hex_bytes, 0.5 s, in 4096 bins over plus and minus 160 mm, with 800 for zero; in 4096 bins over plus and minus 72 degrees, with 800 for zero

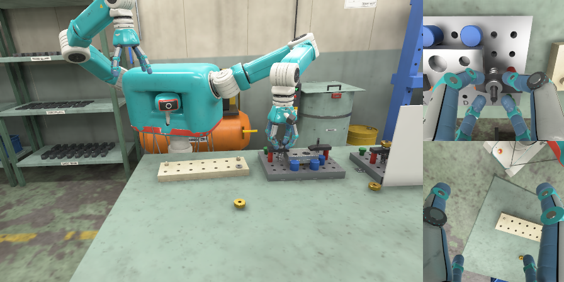R -271 75 863, 0 100 0, 93 0 -36, 126, tips 0 -73 123, 72 0 123, 0 72 123, -72 0 123. L 208 308 746, 0 100 0, -70 0 -71, 34, tips 0 24 123, 24 0 123, 0 -23 123, -24 0 123. Base. Camera 395, -1 36 93, 100 4 0

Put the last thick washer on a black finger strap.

800800800800800800000800800800800800800800800800800800800802805723800800800B82800800800800800800800800800800800800800800800
